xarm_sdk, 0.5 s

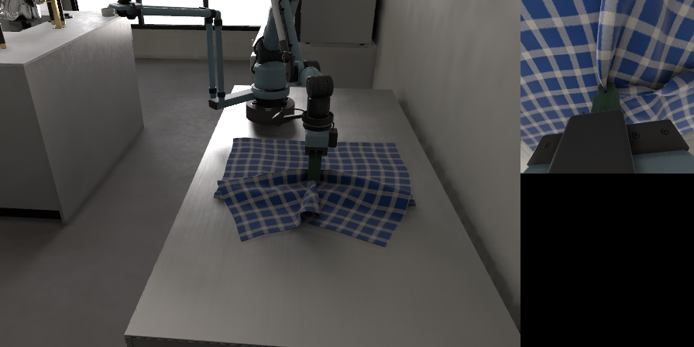R 396 -207 28, 0 0 -100, 70 -71 0, 2. Camera 1011 -885 540, -67 56 -49, 64 77 0
arm.set_servo_cartesian([396.2, -207.3, 27.9, -179.8, -0.1, 44.4])
arm.set_gripper_position(21)

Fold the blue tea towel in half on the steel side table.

arm.set_servo_cartesian([396.3, -207.5, 28.0, -179.8, -0.1, 44.4])
arm.set_gripper_position(452)
